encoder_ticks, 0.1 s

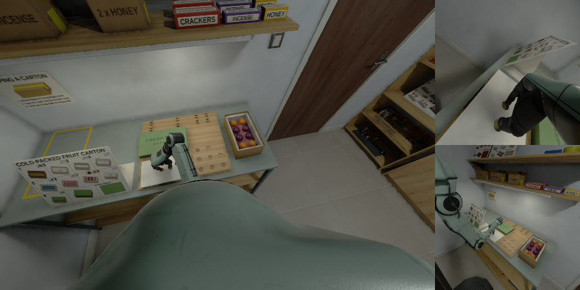R joints -13 13 92 36 -96 -72, 516 227 56, 1 0 -100, -3 100 0, 19, tips 19 30 149, 20 83 150, 8 53 90, -13 48 80. Torso joints 682. Base. Head -12 57. Camera 98 -14 869, 53 -11 -84, -20 -98 0
1901,2199,3100,2461,961,1230,19,19,30,149,20,83,150,8,53,90,-13,48,80,682,0,0,2048,1916,2700

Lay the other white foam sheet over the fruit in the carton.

1902,2204,3081,2460,971,1222,19,19,29,148,20,82,150,8,53,90,-13,48,81,682,0,0,2048,1915,2699
